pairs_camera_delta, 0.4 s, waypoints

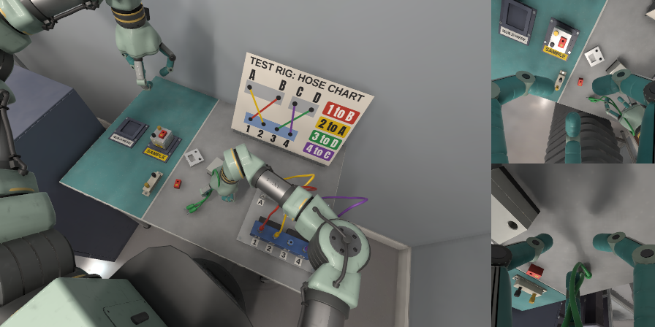R -97 92 746, -35 40 85, -11 88 -46, 51, tips 0 -34 147, 29 16 146, -29 17 146. L -249 -227 592, -9 46 88, 85 -43 31, 44, tips 0 31 133, 26 -15 133, -26 -15 133. Base. Camera 765, 9 -47 -88

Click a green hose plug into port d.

R: position x=+38 y=+0 z=+25 rotation rx=-1.4 ry=+9.0 rz=-4.8 grip=+1 thumb thumb_x=+0 thumb_y=+0 thumb_z=+0 index index_x=+1 index_y=+0 index_z=+0 middle middle_x=-1 middle_y=+0 middle_z=+0 | L: position x=+0 y=+0 z=+0 grip=+1 index index_x=+0 index_y=+0 index_z=+0 middle middle_x=+0 middle_y=+0 middle_z=+1 | base forward=+0 left=+0 turn_left=+0.0
